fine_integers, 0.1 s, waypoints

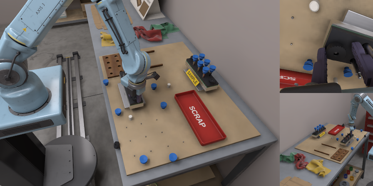R 493 -111 92, 0 0 -100, -52 86 0, 38. Base. Camera 368 -617 683, 18 66 -73, 96 -27 -2
49277,-11065,9189,-8385,30237,6,3829,0,0,0

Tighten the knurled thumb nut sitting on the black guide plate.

48984,-11684,10117,-8596,30184,9,3829,-2,44,-1
